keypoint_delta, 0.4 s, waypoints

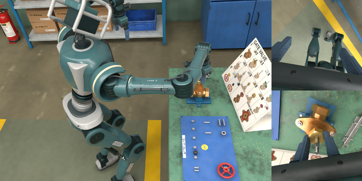R 250 1056 1056, 0 100 0, -44 0 90, 32. L -165 909 1329, 0 100 0, 53 0 -85, 110. Base. Camera 1196, -7 72 69, 100 9 0

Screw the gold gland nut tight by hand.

R499500500480500527519500474 L500500500 B500500500
